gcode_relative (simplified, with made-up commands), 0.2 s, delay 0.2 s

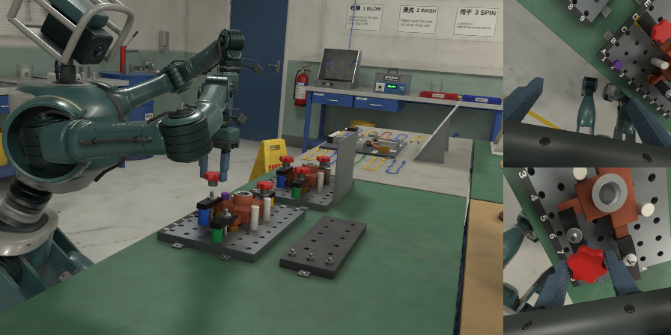R 389 -57 148, 0 0 -100, 83 -56 0, 47. L 425 225 263, 0 0 -100, 0 -100 0, 110. Base. Camera 376 -1268 467, 8 97 -24, 100 -7 7

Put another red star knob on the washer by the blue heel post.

T1 G91 G1 X-0.4 Y6.5 Z-8.0 A-0.1 B0.1 C1.6 S37.3
